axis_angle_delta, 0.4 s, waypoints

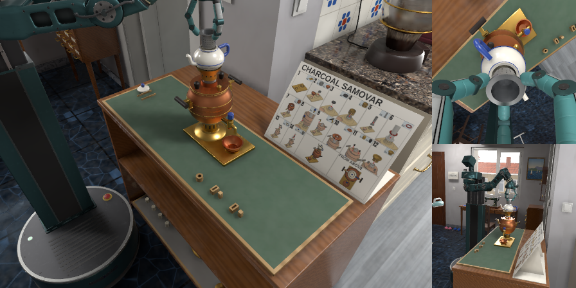R 366 539 409, 2 -3 -100, 33 -94 3, 51, tips 0 -32 152, 30 17 152, -30 17 152. Base. Camera 1082 -24 778, -57 47 -67, 64 77 0

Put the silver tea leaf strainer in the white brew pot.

position: 0.0 0.1 -2.9; rotation: -0.89 0.43 0.17 0.1; gripper: 3.6; thumb: 0.0 0.6 -0.2; index: -1.4 -0.4 -0.4; middle: 1.3 -0.4 -0.4
base: 0.0 0.0 0.0
